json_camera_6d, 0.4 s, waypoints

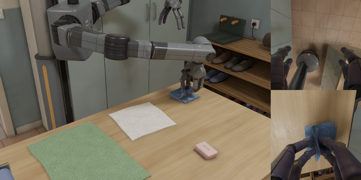R 290 2 1523, -11 80 59, -58 -53 62, 2, tips 22 -10 176, 22 12 178, -22 16 177, -22 -6 176. L 245 -448 1939, 1 89 46, 66 34 -67, 151, tips 22 88 176, 22 -88 176, -22 -88 176, -22 88 176. Camera 759, -1 -89 -46
{"right": {"position": [0.290, 0.002, 1.523], "rotation": [-0.807, 0.275, -0.522, -0.580, -0.534, 0.615], "gripper": 0.002, "thumb": [0.022, -0.010, 0.176], "index": [0.022, 0.012, 0.178], "middle": [-0.022, 0.016, 0.177], "ring": [-0.022, -0.006, 0.176]}, "left": {"position": [0.245, -0.448, 1.939], "rotation": [0.750, -0.309, 0.585, 0.662, 0.341, -0.667], "gripper": 0.151, "thumb": [0.022, 0.088, 0.176], "index": [0.022, -0.088, 0.176], "middle": [-0.022, -0.088, 0.176], "ring": [-0.022, 0.088, 0.176]}}

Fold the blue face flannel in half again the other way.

{"right": {"position": [0.294, 0.013, 1.522], "rotation": [-0.808, 0.277, -0.521, -0.578, -0.543, 0.609], "gripper": 0.021, "thumb": [0.022, -0.024, 0.177], "index": [0.022, 0.023, 0.176], "middle": [-0.022, 0.024, 0.176], "ring": [-0.022, -0.023, 0.176]}, "left": {"position": [0.245, -0.449, 1.939], "rotation": [0.750, -0.308, 0.586, 0.662, 0.341, -0.667], "gripper": 0.151, "thumb": [0.022, 0.088, 0.176], "index": [0.022, -0.088, 0.176], "middle": [-0.022, -0.088, 0.176], "ring": [-0.022, 0.088, 0.176]}}
